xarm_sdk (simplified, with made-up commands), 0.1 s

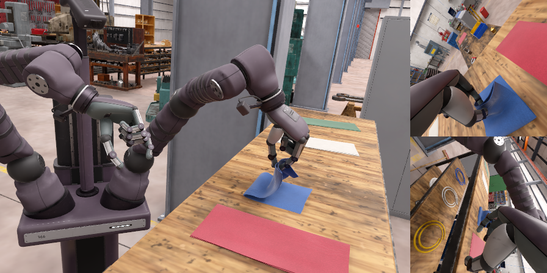R 558 108 1293, 57 32 -75, -41 91 8, 37, tips 15 5 140, 15 78 141, 6 35 80, -9 32 70, -22 32 63. L 621 451 1278, -25 11 -96, -71 -69 11, 0, tips 15 -29 141, 15 -44 142, 7 -38 66, -9 -37 57, -23 -35 52. Camera 1225 18 1575, -89 34 -32, 33 94 7
right.set_servo_cartesian([558.3, 108.5, 1293.1, 174.0, 40.8, -159.9])
right.set_gripper_position(274)
right.move_thumb(14.9, 4.9, 139.8)
right.move_index(15.0, 78.3, 140.6)
right.move_middle(6.4, 35.2, 79.6)
right.move_ring(-8.9, 32.2, 70.1)
right.move_little(-22.4, 31.7, 62.7)
left.set_servo_cartesian([621.0, 450.5, 1278.2, 173.7, 14.7, -47.3])
left.set_gripper_position(0)
left.move_thumb(14.9, -29.2, 140.7)
left.move_index(15.2, -44.4, 142.0)
left.move_middle(6.8, -38.0, 65.8)
left.move_ring(-9.0, -36.6, 57.1)
left.move_little(-22.6, -35.5, 52.0)

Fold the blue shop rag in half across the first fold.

right.set_servo_cartesian([558.7, 108.5, 1292.9, 174.0, 40.8, -159.9])
right.set_gripper_position(272)
right.move_thumb(14.9, 5.2, 139.8)
right.move_index(15.2, 78.5, 140.0)
right.move_middle(6.9, 35.4, 79.8)
right.move_ring(-8.9, 32.0, 70.6)
right.move_little(-22.4, 31.7, 62.8)
left.set_servo_cartesian([628.9, 458.2, 1263.2, 172.8, 14.0, -47.5])
left.move_thumb(15.7, -46.9, 135.6)
left.move_index(18.0, -28.0, 134.2)
left.move_middle(6.7, -37.1, 65.9)
left.move_ring(-9.0, -36.0, 57.5)
left.move_little(-22.8, -34.8, 52.1)
